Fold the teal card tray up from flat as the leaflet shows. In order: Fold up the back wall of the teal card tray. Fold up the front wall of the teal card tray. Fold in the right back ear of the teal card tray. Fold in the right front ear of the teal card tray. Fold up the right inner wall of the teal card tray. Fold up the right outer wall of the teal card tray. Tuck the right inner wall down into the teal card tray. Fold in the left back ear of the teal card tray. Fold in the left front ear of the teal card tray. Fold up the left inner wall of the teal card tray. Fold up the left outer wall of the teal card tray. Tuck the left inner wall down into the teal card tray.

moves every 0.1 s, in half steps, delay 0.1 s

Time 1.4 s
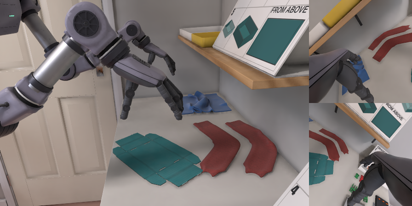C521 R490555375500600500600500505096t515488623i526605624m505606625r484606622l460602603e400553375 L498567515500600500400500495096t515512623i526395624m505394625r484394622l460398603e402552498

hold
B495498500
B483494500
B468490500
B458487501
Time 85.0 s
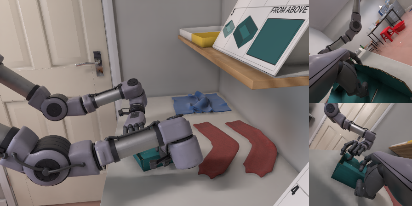C521 R494616426487587548476450583012t515527608i523565610m505544574r489540566l473537560e431579370 L469620446510588453519545588034t515486617i524417620m505456574r489460565l473463559e395583469

R499498506510502505500 L499520498t499509501m500500501
R499496506518500505500 L499520498t500511502
R499496503523496506500 Lt499513502
R500496500520494506500t500502500 L496518493498494501500t499516502
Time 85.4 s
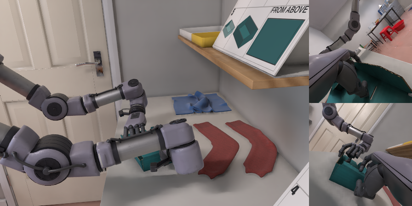C521 R494615428483580558478440577013t516526609i522565610m505544574r489540566l473537560e433576368 L470620447511588454519543588033t516483616i524415619m505456574r489460566l473463559e396583469

Ri500501500 L498518494497486502500t499517502
Rt500503500 L500518496497480502500t498519502
R497500502501500502500 L501520497496476500500t498520502
Rt500504500 L502520496496476500500t498521502
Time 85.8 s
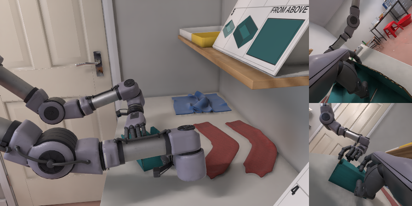C521 R494615428481577561477436573013t515526609i523566610m505544574r489540566l473537560e436573368 L471620447517588457507543590034t516485616i524415619m505456574r489460566l473463559e391588468

R498500501500500500500t500504499 L502520496496476500500t498522502
L502520496496480500500t498523501
Lt497523501
R497502502t502503499 Lt498523500
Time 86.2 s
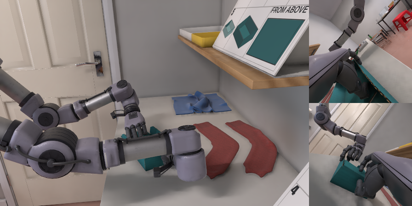C521 R494615428481577561477436573012t514528609i523566610m505544574r489540566l473537560e436573368 L472620446523588459496543590036t516487617i524416619m505456574r489460566l473463559e387591465

hold
Ri500499500 Lt498523499
Lt498521499
R498502504497498499500 L496524500497502502500t498519500
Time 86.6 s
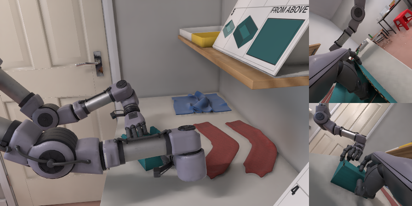C521 R494615428481577561477436573011t515528608i523565610m505544574r489540566l473537560e436573368 L472620446523588459496543590037t516488616i524416619m505456574r489460566l473463559e387592465

R498502508489496498500 L494522502497508502500t499517500
R501502513482494495500 L492522503497510502500t499515500
R501502516481494493500 Lt499515500
R500504514478494492500
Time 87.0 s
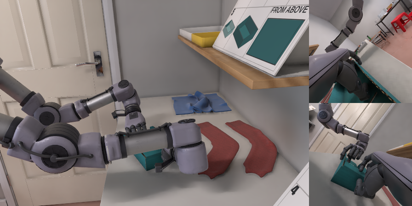C521 R495615429482583553473444578011t516528608i523565610m505544574r489540566l473537560e437571372 L472620446520588458499543590037t515488615i524415619m505456574r489460566l473463559e388590466

R496508512470496491500t500502500 Lt500514501
R495508510464496488500 Lt500514501
R494508509464494485500
R494508509464494485500
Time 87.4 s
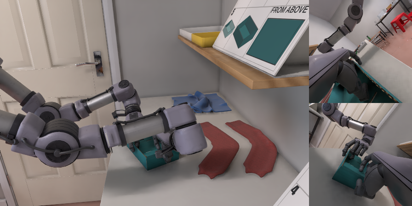C521 R495616429487594532466466587011t516528608i523565610m505544574r489540566l473537560e435572378 L472620446520589458499543590037t515488615i524415619m505456574r489460566l473463559e388590466

R493508507463496486500i500501500
R494508506465500487500 Lt501514501
R493510504468500487500t500502500
R495510496477500491500t500505498i500495498m500500499r500500499l500500499
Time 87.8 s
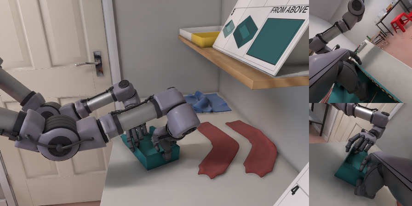C521 R495618429497600508462491592011t516528608i523566609m505544574r489540566l473537560e431572386 L472620446520589458499543590037t515488615i524415619m505456574r489460566l473463559e388590466

R501508483488500496500t501510497i499490496m500500497r500500497l500500497
R503506479t502515494i499485493
Rt501511496i499490495m500500497r500500497 Lt502515501
Rt501508497i499491496m500500497r500500497l500500498
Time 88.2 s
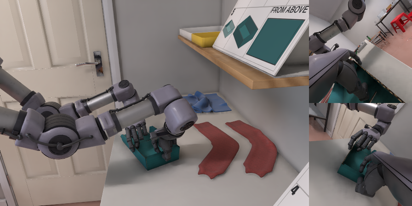C521 R496618427498600504462496592003t516534607i522560608m505545572r489540563l473537557e431572386 L472620447520588458499543590036t515487615i524415619m505456574r489460566l473463559e389590466

Rt501509496i499491496m500500497l500500498
Ri499489496m500500497r500500497l500500498
Rt501510495i499487494m500500497r500500497l500500498 Lt503515501
Rt501511495i499486494m500500497l500501498
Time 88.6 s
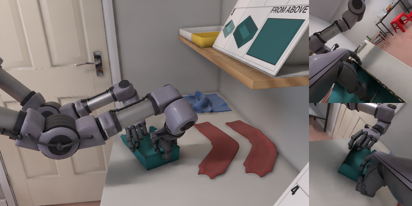C521 R496618427498600504462496593001t516536607i522560608m505544568r489540560l473537555e431572386 L472620446520588458500543590037t515488615i524415619m505456574r489460566l473463559e389590466

Rt502512494i499485493m500500497r500501498l500501498
Rt502513494i499485492m500500497l500501498
Rt502513493i499484491m500500497r500501499
Rt502514492r500501499l500501499 Lt503515501
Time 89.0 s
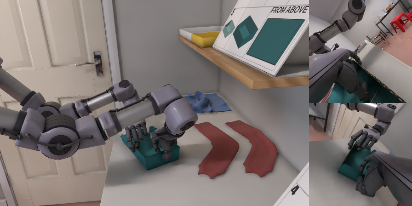C521 R496618427498600504462496593001t516536607i522560609m505545564r488541558l473538552e431573386 L472620446520588458500543590037t515488615i524415619m505456574r489460566l473463559e389590466

Ri499484490l500501499
hold
Rt502513493r500501499l500501499 Lt504515501
L493520500496498500500
R500510493 L496520500496490500500
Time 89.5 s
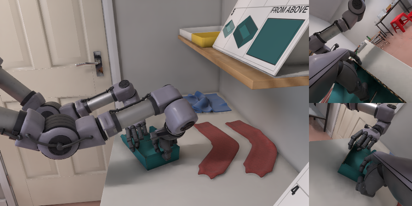C521 R496618427498600504463496593001t516536607i522560609m505545563r488542557l472540551e431573386 L472620446520588458500543590037t516488615i524415619m505456574r489460566l473463559e388590466

R501516494 L497520502497482502500
R501520494 L497520502497484502500
R501524494 L494520502
R502528496
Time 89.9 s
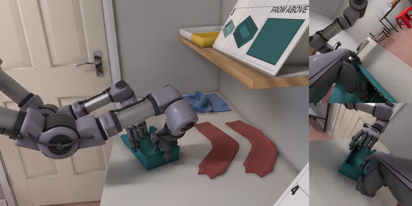C521 R496619427498600504462496593000t516537606i522559608m505545563r488543556l472540551e432572386 L473620447525588460492543590037t516488615i524415619m505456574r489460566l473463559e386592465

R502532496
R501534494t502514494i499486494
R500538493
hold
